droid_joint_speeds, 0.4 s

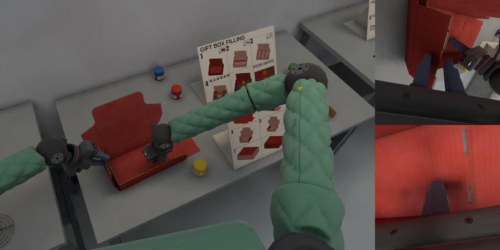R joints 88 40 -123 110 -116 47 -110, 687 -134 16, 17 17 -97, 21 -97 -13, 0. L joints 66 49 -87 116 81 -44 72, 671 56 142, 11 -63 -77, 14 -76 64, 22. Torso joints 781. Base. Camera 66 -16 1076, 56 -23 -80, -34 -94 4

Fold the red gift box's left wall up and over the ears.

[0.00, 0.00, 0.00, 0.00, 0.00, 0.00, 0.00, 1.00, 0.07, -0.15, -0.05, -0.05, -0.09, -0.08, 0.15, 0.78, -0.003, 0.000, 0.000, 0.000]
